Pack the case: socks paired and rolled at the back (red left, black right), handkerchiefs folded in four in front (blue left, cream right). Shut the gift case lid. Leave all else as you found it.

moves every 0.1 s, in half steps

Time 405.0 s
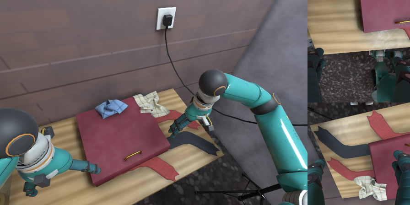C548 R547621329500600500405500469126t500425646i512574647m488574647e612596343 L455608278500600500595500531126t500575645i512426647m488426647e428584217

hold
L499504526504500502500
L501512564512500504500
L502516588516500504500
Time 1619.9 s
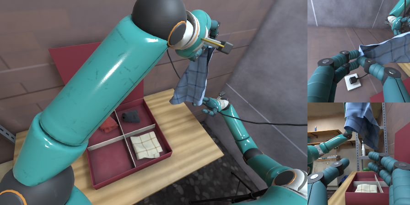C548 R564624359422459453448500585036t500473646i512526647m488526647e640672323 L539544346558543569472590467000t500506643i512494645m488495645e464566265

R498498514502498502500 L508498498
R493494526502494506500e461494525 L518496496
R491492530502492508500e445494529 L522496496
R491494530504492508500e449488529 L520498498
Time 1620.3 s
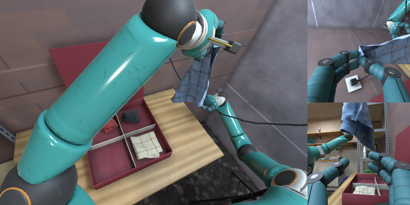C548 R563623365426457449444496583036t500473646i512526647m488526647e633671327 L543543346558543569472590467000t500506643i512494645m488495645e466565266

R491492530504492506500 L520498496
R491492530502492506500 L520498496
R491492532502492506500 L522498498
R491494528504492506500 L522498498
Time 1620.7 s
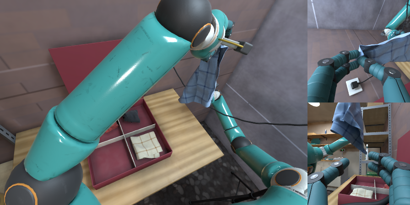C548 R561621371432454443440492579036t500473646i512526647m488526647e625666334 L547543345558544569472590467000t500506643i512494645m488495645e468563267

R488492508504492508500 L524498497
R484490488504490510500 L526496497
R481490478504490510500 L528496497
R479490478504490508500 L528494497
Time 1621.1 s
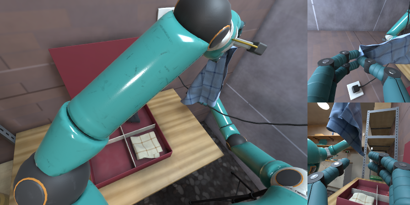C548 R559619369438452438435486575036t500473646i512526647m488526647e619664337 L552542344558543569472590467000t500506643i512494645m488495645e471562268

R481492478504490508500 L526496499
R481494478504490510500 L524496499
R488496486502492506500 L514498498
hold
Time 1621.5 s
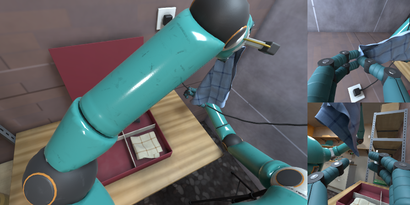C548 R555618365446450432431480570036t500473646i512526647m488526647e614664337 L557541344558543569472590467000t500506643i512494645m488495645e474560269

R500500500 L500500500
hold
hold
hold
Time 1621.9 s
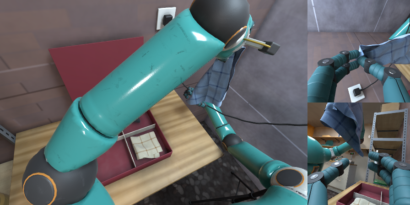C548 R555618365446450432431480570036t500473646i512526647m488526647e614664337 L557541344558543569472590467000t500506643i512494645m488495645e474560269

hold
hold
hold
hold
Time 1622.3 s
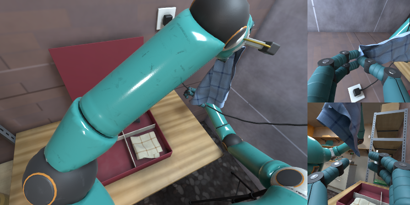C548 R555618365446450432431480570036t500473646i512526647m488526647e614664337 L557541344558543569472590467000t500506643i512494645m488495645e474560269

hold
hold
hold
hold
